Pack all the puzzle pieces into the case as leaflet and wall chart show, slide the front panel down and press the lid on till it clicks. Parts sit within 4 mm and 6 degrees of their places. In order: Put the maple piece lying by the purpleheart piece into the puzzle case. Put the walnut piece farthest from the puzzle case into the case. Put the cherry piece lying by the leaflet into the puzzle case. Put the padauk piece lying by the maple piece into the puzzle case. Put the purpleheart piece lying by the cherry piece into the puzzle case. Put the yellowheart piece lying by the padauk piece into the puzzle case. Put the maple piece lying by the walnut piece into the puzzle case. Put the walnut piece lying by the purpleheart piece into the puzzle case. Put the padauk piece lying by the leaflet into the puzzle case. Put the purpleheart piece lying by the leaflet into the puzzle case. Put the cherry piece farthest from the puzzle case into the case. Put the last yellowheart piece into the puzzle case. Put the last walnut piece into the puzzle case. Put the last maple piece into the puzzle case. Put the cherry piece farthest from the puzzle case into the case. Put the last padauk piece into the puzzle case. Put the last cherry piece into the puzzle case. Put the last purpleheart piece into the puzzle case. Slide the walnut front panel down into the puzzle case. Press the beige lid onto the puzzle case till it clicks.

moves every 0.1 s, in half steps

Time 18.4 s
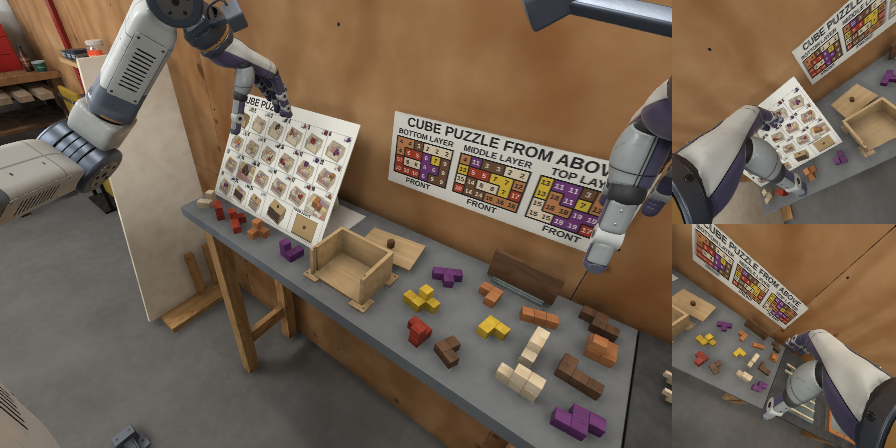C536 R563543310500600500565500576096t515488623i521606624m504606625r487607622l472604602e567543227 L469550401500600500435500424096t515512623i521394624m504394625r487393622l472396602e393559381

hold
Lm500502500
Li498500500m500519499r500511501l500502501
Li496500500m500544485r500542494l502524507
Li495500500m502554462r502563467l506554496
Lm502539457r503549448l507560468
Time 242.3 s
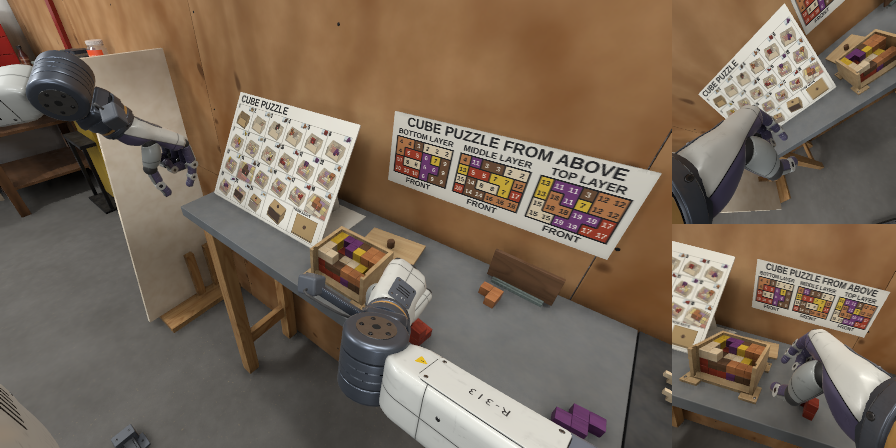C536 R523605349488578562565459564020t515522624i515572625m506543574r490540566l478539559e563563242 L427578390500600500435500424017t515476625i516431625m506456574r490460566l479461560e330540352

R552510469508498558500e513498403 L500500500501500502500
R552510469510498556500e507498408
R552510466507498556500 L500500500
R552512466508498553500
R546518468508500546500
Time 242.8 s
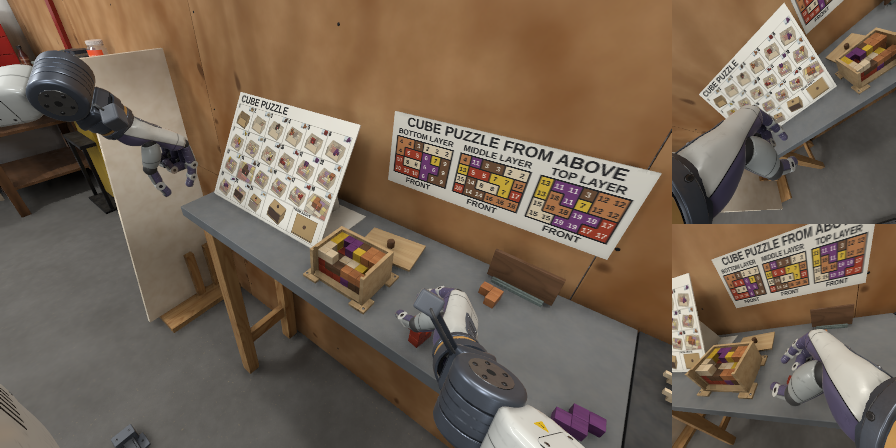C536 R535607340453558567577491563020t515522624i515572625m506543574r490540566l478539559e565562219 L427578390500600500435500424017t515476625i516431625m506456574r490460566l479461560e330540352

R539526473505500535500
R525532483502498520500
R510534493501500509500
R500524500
R498510501500500500500
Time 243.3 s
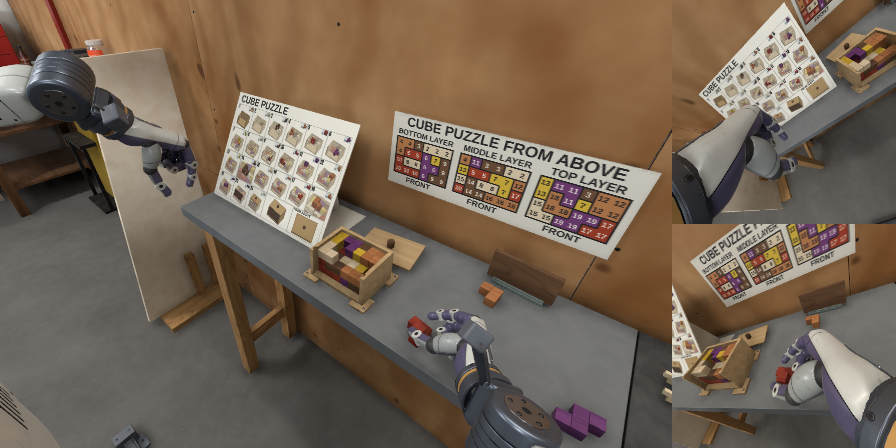C536 R539614337445550568578500563020t515522624i515572625m506543574r490540566l478539559e562567212 L427578390500600500435500424017t515476625i516431625m506456574r490460566l479461560e330540352

hold
hold
R501514502
R499528503t500506500i500496500
R498534501
R500528500499500498500t500505500i500496500
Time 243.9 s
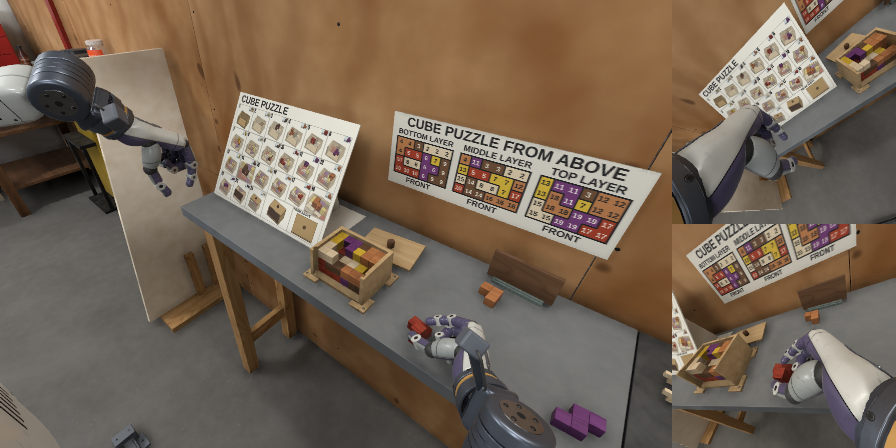C536 R539618338445550567578500563015t515526624i515569625m506543574r490540566l478539559e561571213 L427578390500600500435500424017t515476625i516431625m506456574r490460566l479461560e330540352

R500516500t500505500i500496500
Rt500504500i500496500
Rt500504500i500496500
Rt500504500i500496500
Rt500505500i500496500
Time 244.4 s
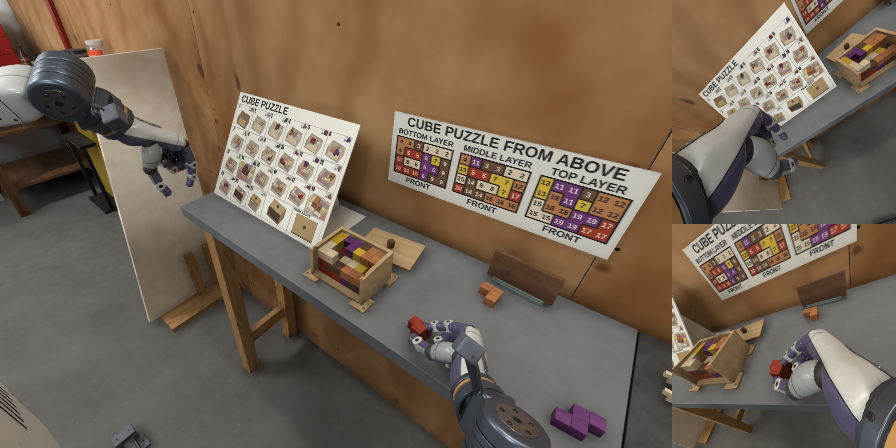C536 R539620338446551567578500563007t515532625i515564626m506543574r490540566l478539559e561572213 L427578390500600500435500424017t515476625i516431625m506456574r490460566l479461560e330540352

Rt500503499i500497499r500500499
R500496500t501506498i501494498m500500497r500500497l500500498
R500476500l501500497
R498454504499500498500t500508498i501493498m500500497r500500497e515460504
R487446514490500490500m500500497r500500497l501501498e525432529
